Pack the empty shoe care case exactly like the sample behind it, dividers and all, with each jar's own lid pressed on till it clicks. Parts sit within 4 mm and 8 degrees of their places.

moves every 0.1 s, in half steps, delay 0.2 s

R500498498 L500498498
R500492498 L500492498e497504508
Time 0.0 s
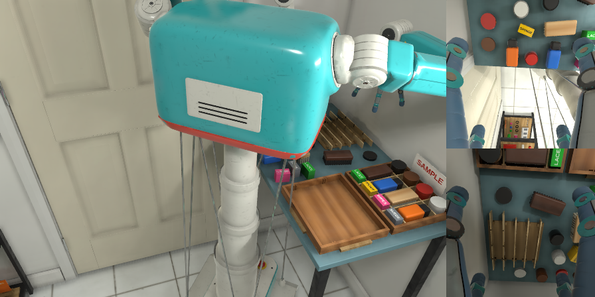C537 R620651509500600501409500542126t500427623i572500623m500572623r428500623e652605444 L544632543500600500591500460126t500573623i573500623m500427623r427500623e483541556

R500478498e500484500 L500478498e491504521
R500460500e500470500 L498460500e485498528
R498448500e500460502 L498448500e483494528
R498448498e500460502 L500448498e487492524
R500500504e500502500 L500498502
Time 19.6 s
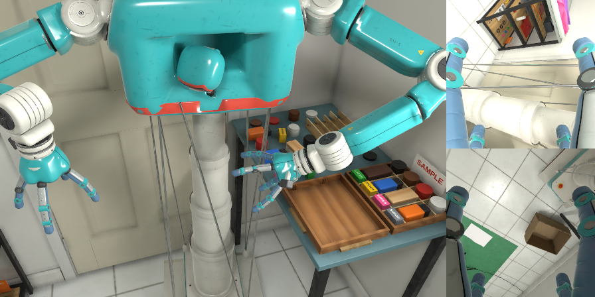C537 R413634377500600500599500512126t500427623i572500623m500572623r428500623e352590416 L515661419413550501456424452126t500573623i573500623m500427623r427500623e620595438

L582560577498458482500e537504606
L587558586501460474500e531494603
L590552596502466466500e526482596
L589544606505472461500e521474588
L588534614511478458500e514470581
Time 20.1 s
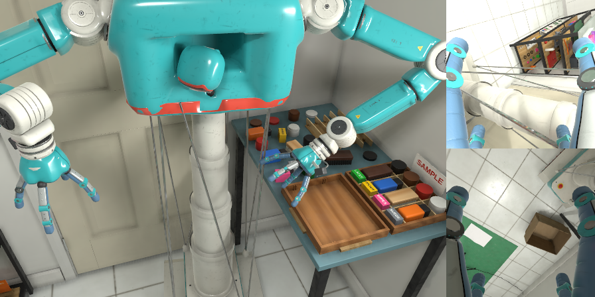C537 R413634377500600500599500512126t500427623i572500623m500572623r428500623e352590416 L539678439430565470463431438126t500573623i573500623m500427623r427500623e630596466

L587524620515484456500e511464573
L583514623517490456500e508460564
L577504624519494459500e505458554
L571494618521498461500e503458544
L564486609524502463500e501460540
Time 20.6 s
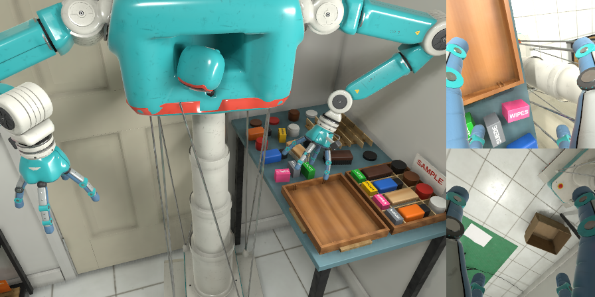C537 R413634377500600500599500512126t500427623i572500623m500572623r428500623e352589416 L563685472466590473450458425126t500573623i573500623m500427623r427500623e632586485

L554480600522504467500
L547476589521506473500
L537474576519506477500
L530476561516504482500
L522478546512504486500
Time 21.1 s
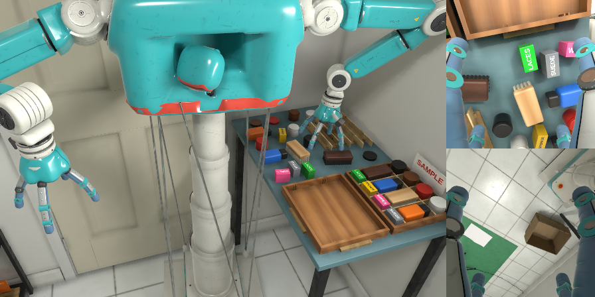C537 R413634377500600500599500512126t500427623i572500623m500572623r428500623e352590416 L578681498492599493439490422126t500573623i573500623m500427623r427500623e632576493

L516484532509504491500e497486512
L508490517505502495500
hold
hold
L500498500
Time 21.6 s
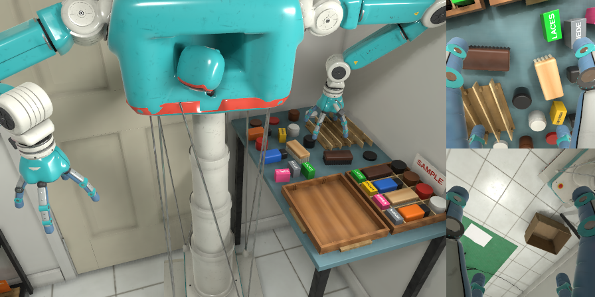C537 R413634377500600500599500512126t500427623i572500623m500572623r428500623e352590416 L582678506500600500437500423126t500573623i573500623m500427623r427500623e632573495

hold
hold
L500496502
hold
hold
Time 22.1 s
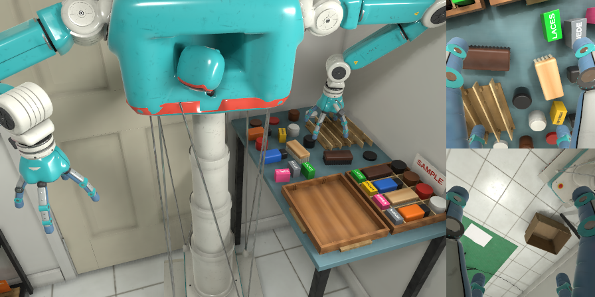C537 R413634377500600500599500512126t500427623i572500623m500572623r428500623e352590416 L582678506500600500437500423126t500573623i573500623m500427623r427500623e632573495

L505504505500504500500t500498500i498500500m500502500r502500500
L510514515500512500500t500490500i490500500m500510500r510500500
L525532539500530500500t500488500i488500500m500512500r512500500
L542550563500548500500t500489500i489500500m500511500r511500500
L559560584500562500500t500492500i489500500m500511500r511500500
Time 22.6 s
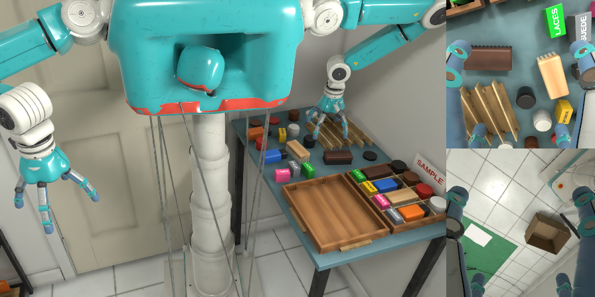C537 R413634377500600500599500512126t500427623i572500623m500572623r428500623e352590416 L585682509500600500429500430116t500565624i564500624m500436624r436500624e632575496

L568560596500574500500t500494500i489500500m500511500r511500500
L571556602500578500500t500495500i489500500m500511500r511500500
L571550602500580500500t500495500i489500500m500511500r511500500
L571530602500580500500t500494500i489500500m500511500r511500500
L571510600500576500500t500493500i489500500m500511500r511500500
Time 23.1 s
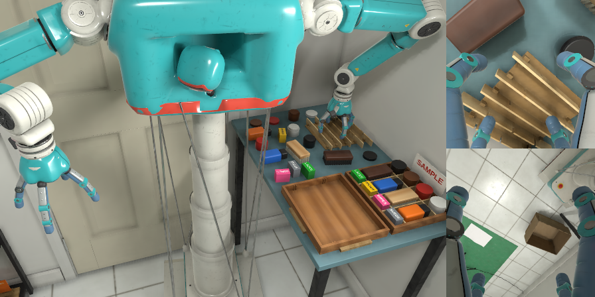C537 R413634377500600500599500512126t500427623i572500623m500572623r428500623e352590416 L603698534500600500401500490090t500554624i549500623m500451623r451500623e630586502

L563500587502568500500t500492500i488500500m500512500r512500500
L551498572502556500500t500491500i488500500m500512500r512500500
L534498546500536500500t500491500i488500500m500512500r512500500
L517496524500518500500t500489500i487500500m500513500r513500500
L507496507500508498500t500488500i489500500m500511500r511500500
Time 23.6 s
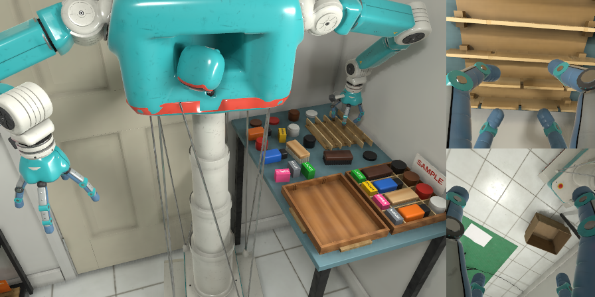C537 R413634377500600500599500512126t500427623i572500623m500572623r428500623e352590416 L618700554500600500410500545062t500542624i533500624m500467624r467500624e626592508

Lt500487500i494500500m500506500r506500500
Lt500487499i495500499m500505499r505500499
Lt500495498i492500497m500508497r508500497
Lt500486494i477500489m500523489r523500489
Lt500498499i497500499m500503499r503500499
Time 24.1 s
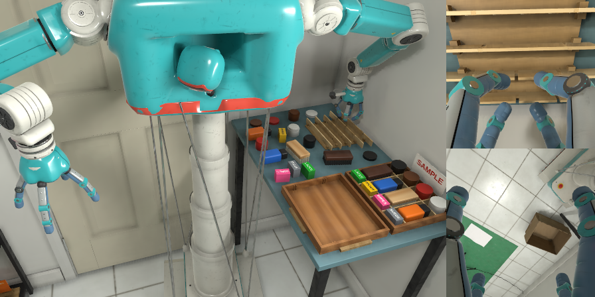C537 R413634377500600500599500512126t500427623i572500623m500572623r428500623e352590416 L619700555500600500412500548034t500525623i522500623m500478623r478500623e626592509

L500500500t500489496i488500494m500512494r512500494
L500518498500498500500t500504503i512500505m500488505r488500505e495520495
L501538494500496500500t500500501i501500501m500499501r499500501
L501548492t500505504i511500505m500489505r489500505
L500546496500498500500t500502502
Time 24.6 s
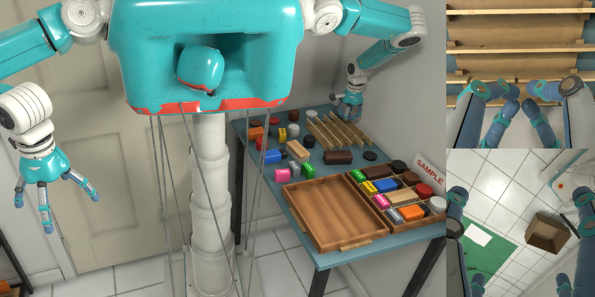C537 R413634377500600500599500512126t500427623i572500623m500572623r428500623e352589416 L619704555500600500411500546022t500520621i515500620m500485621r485500620e625596508

L500534500
L500520500
L500508500
L500500500
hold
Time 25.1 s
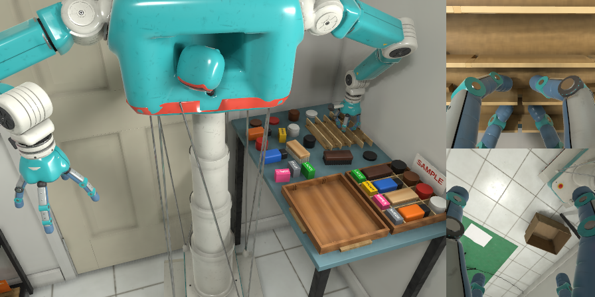C537 R413634377500600500599500512126t500427623i572500623m500572623r428500623e352589416 L619713554500600500411500546030t500522623i521500623m500479623r479500623e622603509

hold
hold
hold
Lt500494500i495500500m500505500r505500500
hold
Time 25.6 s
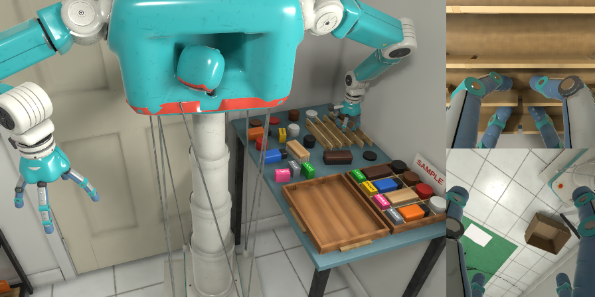C537 R413634377500600500599500512126t500427623i572500623m500572623r428500623e352589416 L619713554500600500411500546030t500522623i521500623m500479623r479500623e622602509

Lt500494500i495500500m500505500r505500500
Lt500494500i495500500m500505500r505500500
Lt500494500i495500500m500505500r505500500
Lt500494500i495500500m500505500r505500500
Lt500494500i494500500m500506500r506500500
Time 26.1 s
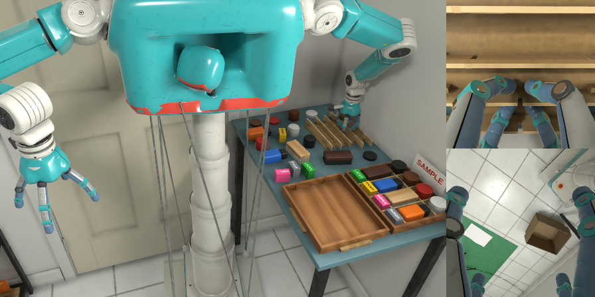C537 R413634377500600500599500512126t500427623i572500623m500572623r428500623e352589416 L619713554500600500411500546015t500513624i515500623m500485623r485500623e622602509

Lt500494500i494500500m500506500r506500500
Lt500499500i494500500m500506500r504500500
L500498500t500498499i497500499m500503499r503500499
Lt500491495i490500494m500512493r512500493
Lt500484491i481500487m500520487r520500487
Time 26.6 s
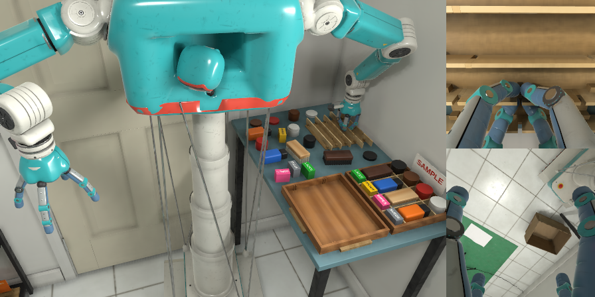C537 R413634377500600500599500512126t500427623i572500623m500572623r428500623e352589416 L619713554500600500411500546007t500510624i510500625m500489625r489500625e622602509

Lt500481487i476500482m500525482r525500482
Lt500482488i477500484r524500483
Li478500485
Lr523500484
hold
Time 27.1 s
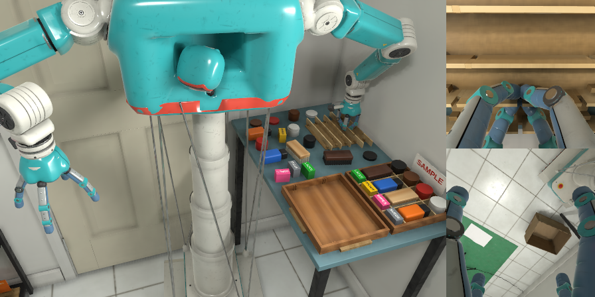C537 R413634377500600500599500512126t500427623i572500623m500572623r428500623e352589416 L619713554500600500411500546003t500507623i508500622m500491623r491500623e622602509

hold
L500486500
L500472500
L500446496500496500500
L496428486500490502500
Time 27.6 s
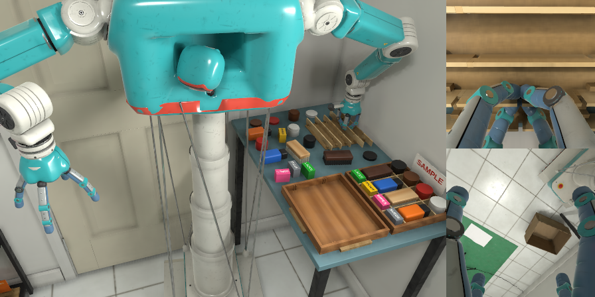C537 R413634377500600500599500512126t500427623i572500623m500572623r428500623e352589416 L619710554500600500411500546003t500507623i508500622m500491623r491500623e623600509

L490434465500472500500
L485454441500452500500
L478478420500434500500
L475492406500422500500
L474498398500416500500
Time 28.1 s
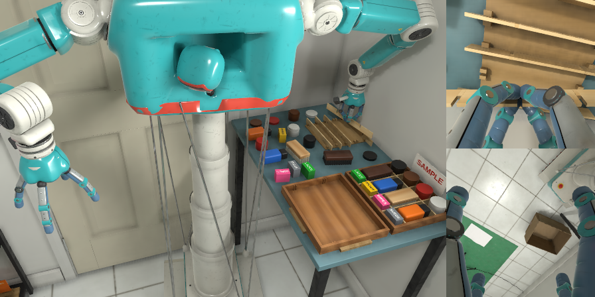C537 R413634377500600500599500512126t500427623i572500623m500572623r428500623e352589416 L615697542500600500401500513002t500507623i508500622m500491623r491500623e629585503

L474498400500416500500
L472498401500416500500
L472498401502416500500
L474498400502418500500
L474498400500416500500
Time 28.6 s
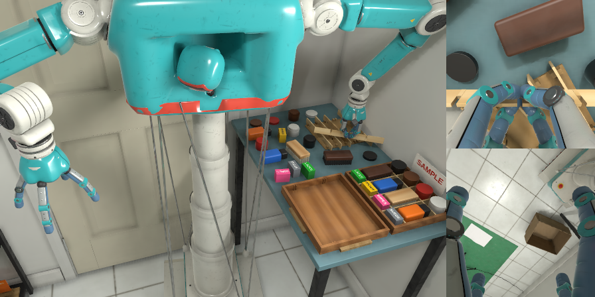C537 R413634377500600500599500512126t500427623i572500623m500572623r428500623e352589416 L608697516500600501421500439002t500507623i508500622m500491623r491500623e632578495

L472500401500416500500
L474500400502416498500
L474498400502416498500
L472498401502416498500
L472498403502416500500
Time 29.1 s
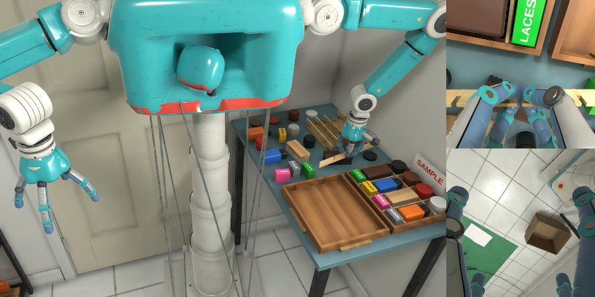C537 R413634377500600500599500512126t500427623i572500623m500572623r428500623e352589416 L601697491500600501479501402002t500507623i508500622m500491623r491500623e633578489

L474498402502416500500e501520462
L474498400502416498500
L474498402502418498500
L475500408502422498500
L478506416502428498500
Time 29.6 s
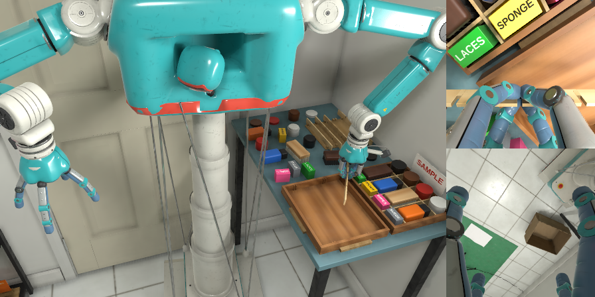C537 R413634377500600500599500512126t500427623i572500623m500572623r428500623e352590416 L592697462499600502561502421002t500507623i508500622m500491623r491500623e633586478

L483516440500448498500
L490526465500468498500
L496524484500486500500
L500514496500496500500
L500504502
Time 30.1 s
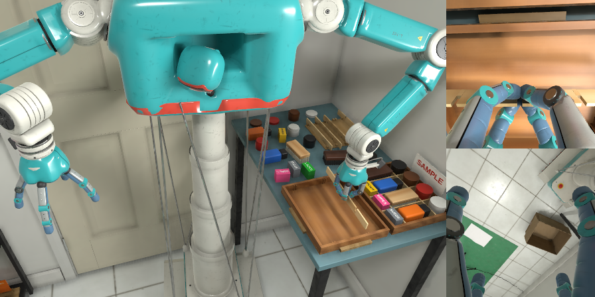C537 R413634377500600500599500512126t500427623i572500623m500572623r428500623e352590416 L588702447499600503588502453002t500507623i508500622m500491623r491500623e630595472

L500500502
hold
hold
hold
L504498503498498500500
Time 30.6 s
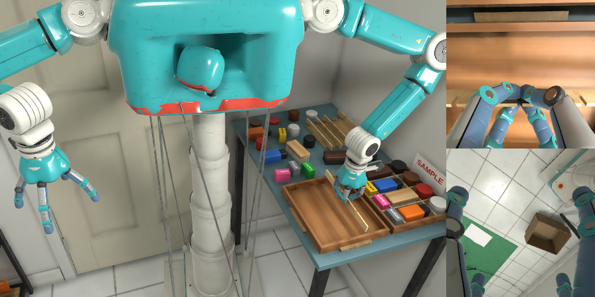C537 R413634377500600500599500512126t500427623i572500623m500572623r428500623e352590416 L588704447499600503588502453002t500507623i508500622m500491623r491500623e630596472

L507500505494496503500i479501485m499523483r523501484
hold
hold
hold
Li479501486m499523484r523501485
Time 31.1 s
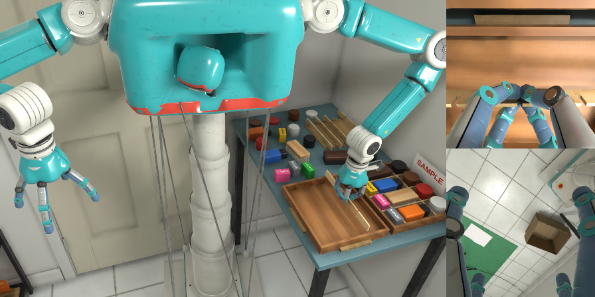C537 R413634377500600500599500512126t500427623i572500623m500572623r428500623e352590416 L589704448498600500589502454002t500507623i508500622m500491623r491500623e630595473

L500498500i479501486m499523484r523501485
L500500500i479501486m499523484r523501485
L500502500502500500500i479501485m499523483r523501484
L500504500i479501485m499523483r523501484
Li479501485m499523483r523501484
L500500502i479501486m499523484r523501485
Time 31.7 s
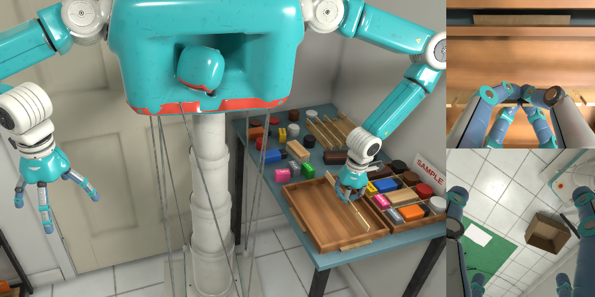C537 R413634377500600500599500512126t500427623i572500623m500572623r428500623e352590416 L589705448498600501589502454002t500507623i508500622m500491623r491500623e630596473

L500500500i479501486m499523484r523501485
Li479501485m499523483r523501484
L500500498i479502485m499523483r523502484
L502502498i479502485m499523483r523502484
L502502500i479502485m499523484r523502484
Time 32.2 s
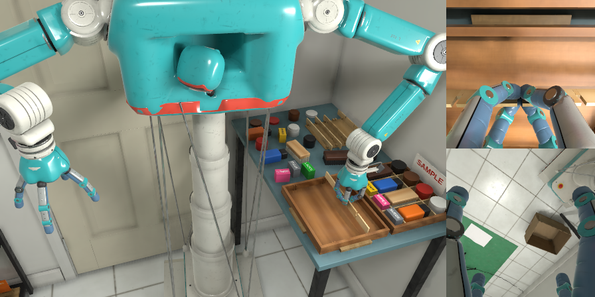C537 R413634377500600500599500512126t500427623i572500623m500572623r428500623e352590416 L589706447498600501589502454002t500507623i508500622m500491623r491500623e630597473

L500502502i479502486m499523484r523502484
Li479502485m499523484r523502484
L500500502i479502486m499523484r523502484
L500500500i479502486m499523484r523502484
L498500500i479502486m499523484r523502484
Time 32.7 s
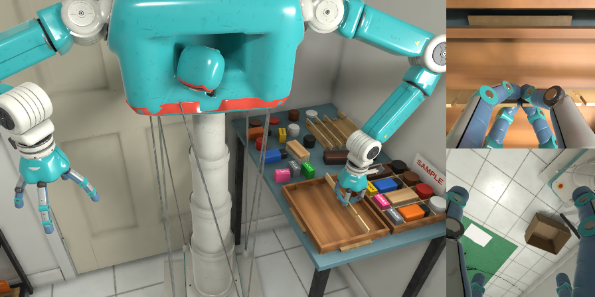C537 R413634377500600500599500512126t500427623i572500623m500572623r428500623e352590416 L590707447498600501589502454002t500507623i508500622m500491623r491500623e630598472

L498502502i479502486m499523484r523502484
L500504502498500500500i479502486m499523484r523502484
L500506502i479502486m499523484r523502484
L500508502498500498500i479502486m499523484r523502484
L500508502496500498500i479502486m499523484r523502484
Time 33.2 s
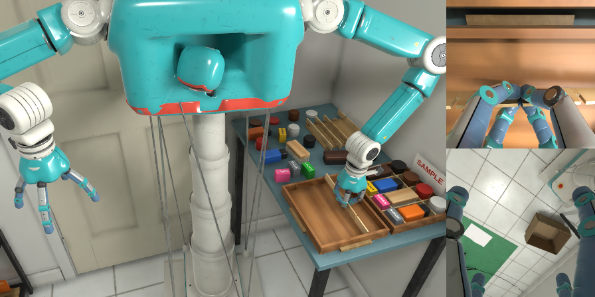C537 R413634377500600500599500512126t500427623i572500623m500572623r428500623e352590416 L589709447498600500589502454002t500507623i508500622m500491623r491500623e629599473

L500498500500500500500i479502486m499523484r523502484
L500498502i479502486m499523484r523502484
L500498502500500500500i479502486m499523484r523502484
L500498502i479502486m499523484r523502484
Li479502486m499523484r523502484
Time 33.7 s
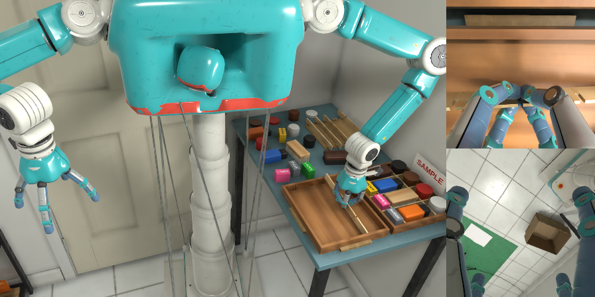C537 R413634377500600500599500512126t500427623i572500623m500572623r428500623e352590416 L589709447499600500589501454002t500507623i508500622m500491623r491500623e629599473

Li479502486m499523484r523502484
Li479502486m499523484r523502484
L500496500498500498500i479502486m499523484r523502484
Li479502486m499523484r523502484
L500496498500500498500i479502486m499523484r523502484
Li479502486m499523484r523502484
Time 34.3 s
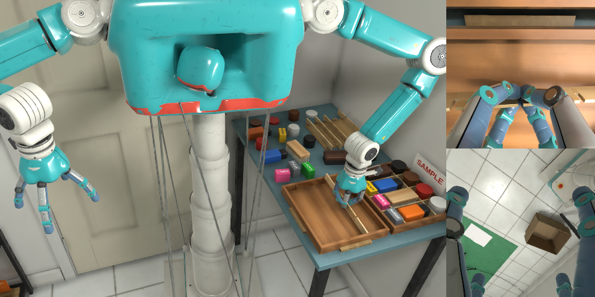C537 R413634377500600500599500512126t500427623i572500623m500572623r428500623e352590416 L589709447499600499589500454002t500507623i508500622m500491623r491500623e629600473

L502498498i479502486m499523484r523502484
Li479502486m499523484r523502484
Li479502486m499523484r523502484
L500498498i479502486m499523484r523502484
L500500500i479502486m498523484r523502484
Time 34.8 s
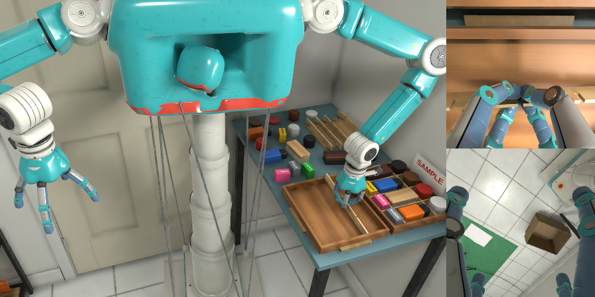C537 R413634377500600500599500512126t500427623i572500623m500572623r428500623e352590416 L589709447500600500589500454002t500507623i508500622m500491623r491500623e629600473

L502500500i479502486m498523484r523502484
L500500500i479503486m498523484r523502484
Li479503486m498523484r523502484
L500502500i479503486m498523484r523503484
Li479503486m498523484r523503484
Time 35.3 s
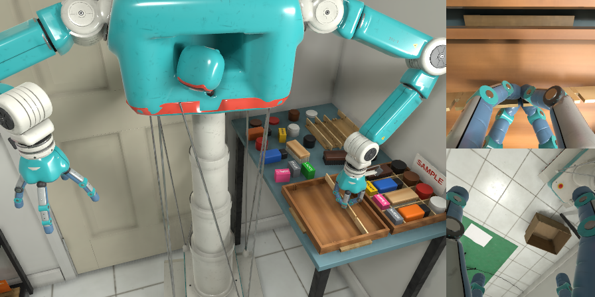C537 R413634377500600500599500512126t500427623i572500623m500572623r428500623e352590416 L589709447500600500589500454002t500507623i508500622m500492623r491500623e629600473

L500498500i479503486m498523484r523503484
Li479503486m498523484r523503484
Li479503486m498523484r523503484
Li479503486m498523484r523503484
Li479503486m498523484r523503484
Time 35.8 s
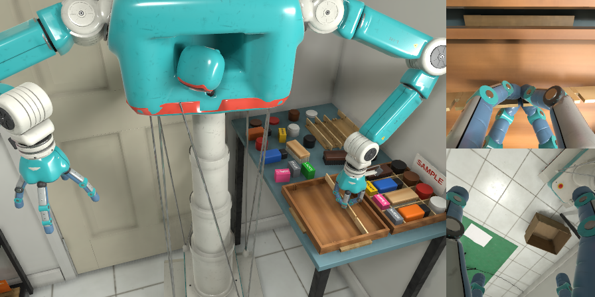C537 R413634377500600500599500512126t500427623i572500623m500572623r428500623e352590416 L589709447500600500589500454002t500507623i508500622m500492623r491500623e629600473

Li479503486m498523484r523503484
Li479503486m498523484r523503484
L500494500496500498500i479503486m498523484r523503484
L500490502492500497500i479503486m498523484r523503484
L500486502490500497500i479503486m498523484r523503484
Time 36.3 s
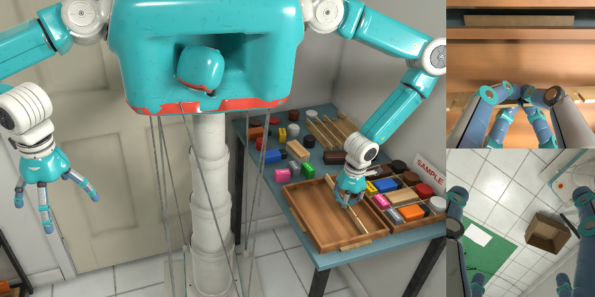C537 R413634377500600500599500512126t500427623i572500623m500572623r428500623e352590416 L589709447500600499589500454002t500507623i508500622m500492623r491500623e629600473

L498484504488500497500i479503486m498523484r523503484
L498484504490500497500i479503486m498523484r523503484
L498486504494500497500i479503486m498523484r523503484
L500486502i479503486m498523484r523503484
L500486500500500500500i479503486m498523484r523503484
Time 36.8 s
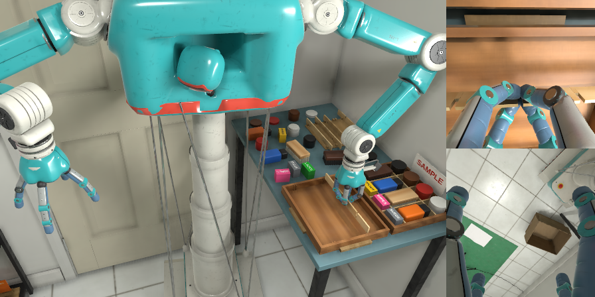C537 R413634377500600500599500512126t500427623i572500623m500572623r428500623e352590416 L589706447503599490589493455002t500507623i508500622m500492623r491500623e630598477

L500486500i479503486m498523484r523503484
L498488502502498502500i479503486m498523484r523503484
L497490504i479503486m498523484r523503484
L497492504i479503486m498523484r523503484
Li479503486m498523484r523503484
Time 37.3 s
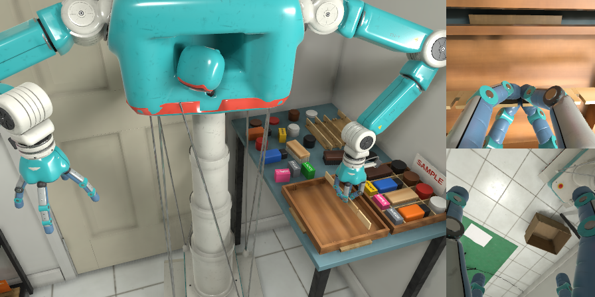C537 R413634377500600500599500512126t500427623i572500623m500572623r428500623e352590416 L589703448502600491589494455002t500507623i508500622m500492623r491500623e630596477

Li479503486m498523484r523503484
Li479503486m498523484r523503484
Li479503486m498523484r523503484
Li479503486m498523484r523503484
Li479503486m498523484r523503484
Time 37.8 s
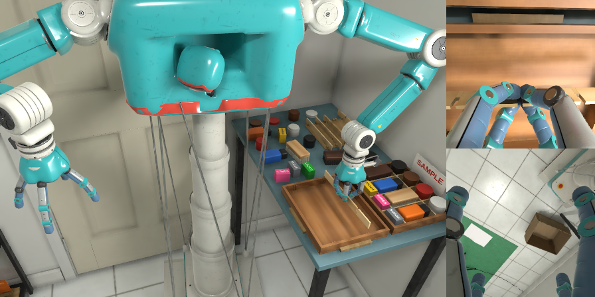C537 R413634377500600500599500512126t500427623i572500623m500572623r428500623e352590416 L589703448502600491589494455002t500507623i508500622m500492623r491500623e630596478

L500500500504500502500t499483489i479503486m498523485r523503484
L502504498507500505500t499483489i479503486m498523485r523503484
L502506498507502505500i479503486m498523485r523503484
L502506500i479503486m498523484r523503484
L500504500500500502500i479503486m498523484r523503484
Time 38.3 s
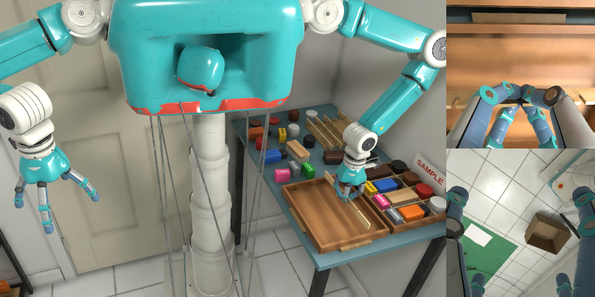C537 R413634377500600500599500512126t500427623i572500623m500572623r428500623e352590416 L589704448500600494589497455002t500507623i508500623m500491623r491500623e630596476

Li479503486m498523484r523503484
L502500500i479503486m498523484r523503484
Li479503486m498523484r523503484
L500500498i479503486m498523484r523503484
L500500498502500500500i479503486m498523484r523503484
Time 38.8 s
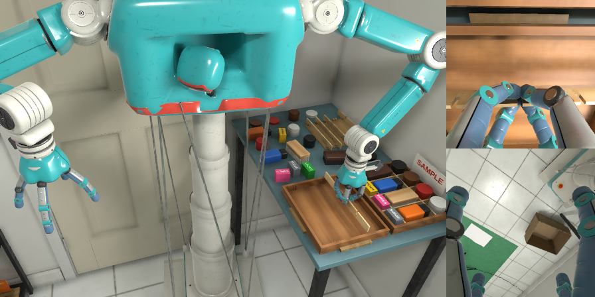C537 R413634377500600500599500512126t500427623i572500623m500572623r428500623e352590416 L589705447499600495589499455002t500507623i508500623m500492623r491500623e630597476

L500502498i479503486m498523484r523503484
L500502500500500500500i479503486m498523484r523503484
L500502502i479503486m498523484r523503484
Li479504486m498523484r523503484
L500500502i479504486m498523484r523503484
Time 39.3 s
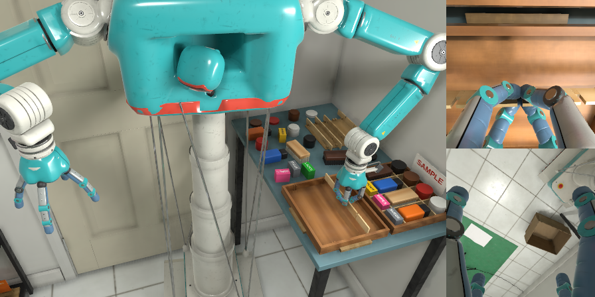C537 R413634377500600500599500512126t500427623i572500623m500572623r428500623e352590416 L589706447499600496589499455002t500507623i508500623m500492623r491500623e630598475

Li479504486m498523484r523503483
L498500500i479504486m498522484r523503483
L498502500498500500500i479504486m498522484r523503483
L500506502i479504486m498522484r523503484
L500508502498500498500i479504486m498522484r523504483
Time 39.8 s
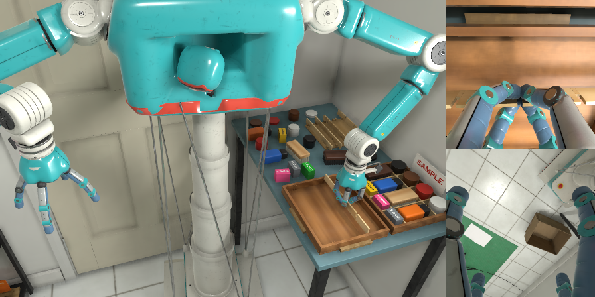C537 R413634377500600500599500512126t500427623i572500623m500572623r428500623e352590416 L589707447499600495589499455002t500507623i508500623m500492623r491500623e630599475

L500508502498500498500i479504486m498522485r523504484
L500508502i479504486m498522485r523504484
L498508502498500500500i480504486m498522485r523504484
L498508502i480504486m498522485r523504484
L500508502i480504486m498522484r523504483
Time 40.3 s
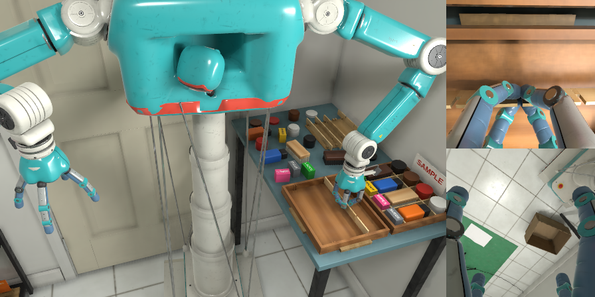C537 R413634377500600500599500512126t500427623i572500623m500572623r428500623e352590416 L589710447500600494589498455002t500507623i508500622m500491623r491500623e629600476

L500506502i480504486m498522484r523504483
Li480504486m498522484r523504483
L500498500i480504487m498522485r523504484
Li480504487m498522485r523504484
Li480504487m498522485r523504484
Li480504487m498522485r523504484
Li480504487m498522485r523504484
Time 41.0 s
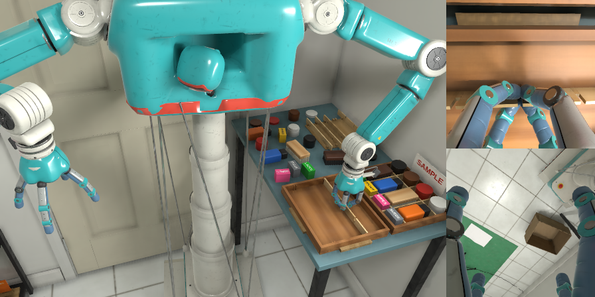C537 R413634377500600500599500512126t500427623i572500623m500572623r428500623e352590416 L589712447499600493589497455002t500507623i508500622m500491623r491500623e628602476

Li480504487m498522485r523504484
L500498502t500489494i487502493m499514492r515502492
L500496502t500498499i498500499m500503499r503500499
Lt500501500i501500500m500499500r499500500
Lt500502500i503500500m500498500r498500500
Lt500503499i504500499m500497499r497500499
L500496500t500507499i506500499m500494499r494500499
L500488500t500514499i513500500m500487499r487500499
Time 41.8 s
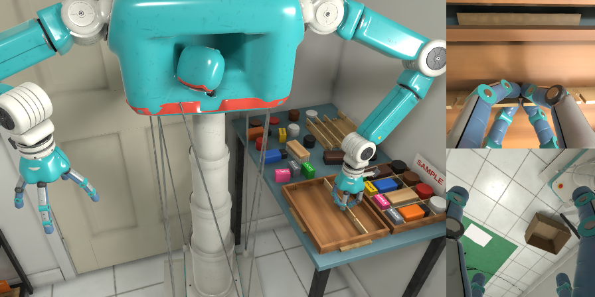C537 R413634377500600500599500512126t500427623i572500623m500572623r428500623e352590416 L589712448499600493589497455008t500510624i511500623m500489623r488500623e628602476

L500474500m500488500
L500466500t500507500i507500501m500493501r493500501
L500468502m500498501r498500501
L503470510500504498500t500499501
L510464529500512498500t500499500r501500500
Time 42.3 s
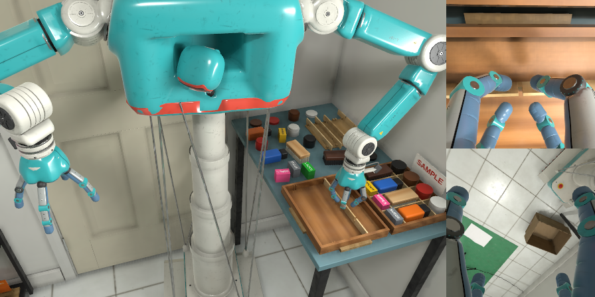C537 R413634377500600500599500512126t500427623i572500623m500572623r428500623e352590416 L589706448500600493589497455032t500523623i522500623m500477623r477500623e630598476

L519464556500522498500t500499500
L529478587502536496500
L536492611501546494500
L541496622503550494500
L542496626503552496500
